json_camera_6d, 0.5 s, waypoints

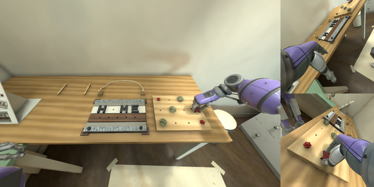R 348 98 573, 0 69 73, -100 1 -1, 13, tips 16 27 124, 16 65 125, 7 44 66, -10 41 58. L -458 248 305, 0 69 73, -50 63 -59, 93, tips 15 8 124, 21 -98 127, 4 -102 125, -12 -103 122. Base. Head 0 47. Camera 500, 0 -69 -73
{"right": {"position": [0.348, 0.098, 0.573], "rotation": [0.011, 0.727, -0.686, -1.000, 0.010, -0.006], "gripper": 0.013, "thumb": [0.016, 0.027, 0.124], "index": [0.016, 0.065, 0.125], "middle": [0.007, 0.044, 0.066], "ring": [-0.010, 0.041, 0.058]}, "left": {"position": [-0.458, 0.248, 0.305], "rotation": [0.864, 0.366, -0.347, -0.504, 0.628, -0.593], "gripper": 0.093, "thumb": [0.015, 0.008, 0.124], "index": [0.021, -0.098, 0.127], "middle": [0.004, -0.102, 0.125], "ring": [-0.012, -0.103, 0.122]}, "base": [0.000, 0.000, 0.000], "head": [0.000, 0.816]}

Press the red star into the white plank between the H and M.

{"right": {"position": [0.344, 0.078, 0.553], "rotation": [0.011, 0.727, -0.686, -1.000, 0.010, -0.006], "gripper": 0.000, "thumb": [0.016, 0.040, 0.121], "index": [0.017, 0.053, 0.121], "middle": [0.007, 0.045, 0.063], "ring": [-0.011, 0.042, 0.056]}, "left": {"position": [-0.458, 0.248, 0.305], "rotation": [0.864, 0.366, -0.347, -0.504, 0.628, -0.593], "gripper": 0.094, "thumb": [0.015, 0.009, 0.124], "index": [0.021, -0.101, 0.126], "middle": [0.004, -0.103, 0.125], "ring": [-0.013, -0.103, 0.122]}, "base": [0.000, 0.000, 0.000], "head": [0.000, 0.817]}
